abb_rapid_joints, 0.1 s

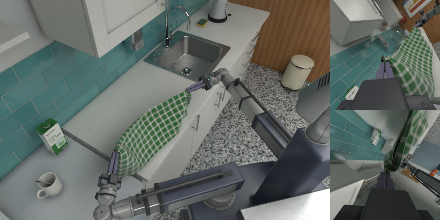R joints -9 104 107 89 -101 69, 575 149 234, -33 94 -1, -88 -32 -36, 3. L joints 94 31 26 93 -109 -121, 247 565 249, 96 -26 5, -20 -82 -53, 3. Torso joints 658. Camera -328 482 1123, 66 -15 -74, -22 -98 0
T_ROB_R: MoveAbsJ [-8.8,104.3,107.5,89.2,-100.7,68.8], vmax, fine, tool0;
T_ROB_R: g_MoveTo 3.3;
T_ROB_L: MoveAbsJ [94.1,31.2,26.4,92.9,-109.2,-121.3], vmax, fine, tool0;
T_ROB_L: g_MoveTo 2.7;
Set_torso [658.2];

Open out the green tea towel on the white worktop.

T_ROB_R: MoveAbsJ [-3.3,104.9,108.1,91.4,-101.4,65.0], vmax, fine, tool0;
T_ROB_R: g_MoveTo 0.0;
T_ROB_L: MoveAbsJ [91.1,24.4,19.7,94.0,-109.4,-119.5], vmax, fine, tool0;
T_ROB_L: g_MoveTo 0.0;
